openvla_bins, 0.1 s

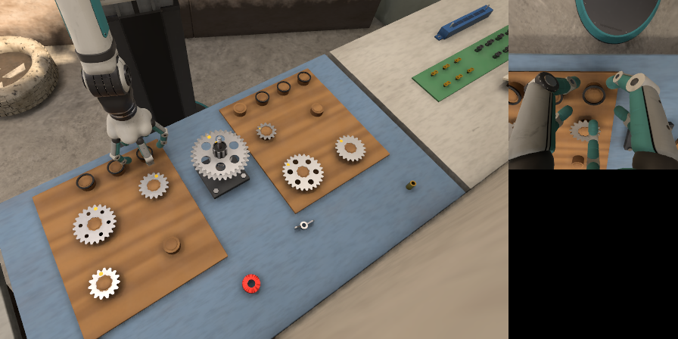R -293 -58 833, -5 47 88, 93 33 -12, 74, tips 0 -45 147, 43 -14 147, 26 36 146, -27 37 147, -43 -14 147. Base. Camera 770, 5 -47 -88

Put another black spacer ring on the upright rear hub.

127 130 133 128 128 128 92 128 130 128 125 129 128 126 125 128 130 126 128 131 129 128 128 128 128
